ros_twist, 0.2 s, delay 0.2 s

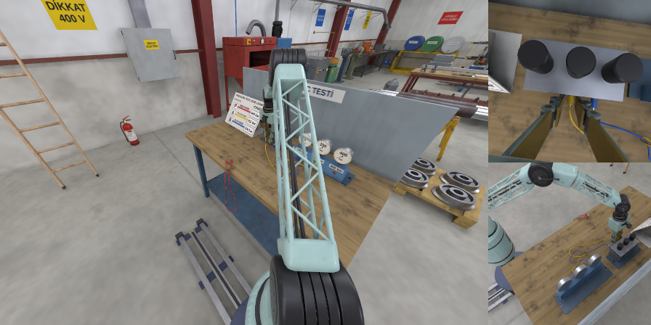R 764 -708 68, 0 -12 -99, -100 0 0, 30. Base. Camera 46 154 716, 60 -50 -62, -65 -76 0

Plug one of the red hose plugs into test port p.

twist: {linear: {x: 0.007, y: 0.197, z: 0.059}, angular: {x: -0.02, y: -0.03, z: 0.46}}
gripper: {position: 0.030}
cmd_vel: {linear: {x: 0.000, y: 0.000}, angular: {z: 0.00}}
